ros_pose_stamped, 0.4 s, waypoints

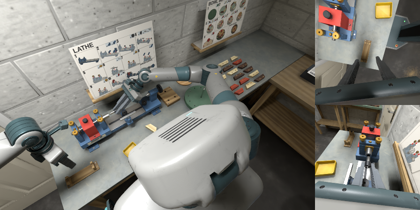R 592 -24 152, 0 77 -64, 100 0 0, 20. L 419 269 247, 0 -1 -100, -94 -35 0, 60. Base. Camera 49 83 926, 47 -34 -82, -57 -82 1
right_pose: {position: {x: 0.5916, y: -0.0237, z: 0.1522}, orientation: {x: -0.640, y: -0.641, z: -0.299, w: 0.299}}
right_gripper: {position: 0.0204}
left_pose: {position: {x: 0.4194, y: 0.2688, z: 0.2471}, orientation: {x: 0.822, y: -0.570, z: 0.003, w: 0.001}}
left_gripper: {position: 0.0597}
base: {forward: 0.0000, left: 0.0000, turn_left: 0.000}

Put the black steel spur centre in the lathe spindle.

right_gripper: {position: 0.0001}
left_pose: {position: {x: 0.4179, y: 0.2674, z: 0.2472}, orientation: {x: 0.819, y: -0.574, z: 0.002, w: 0.002}}
base: {forward: 0.0000, left: 0.0000, turn_left: 0.001}
